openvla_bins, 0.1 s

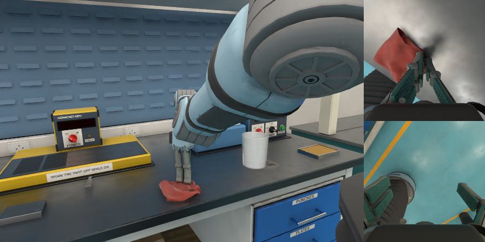R 840 76 437, 4 98 21, 93 4 -37, 120. L 9 168 708, -1 100 10, 41 -8 91, 3. Camera 339, -4 -98 -21

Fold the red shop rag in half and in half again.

128 128 128 128 128 128 255 128 126 128 132 128 126 26
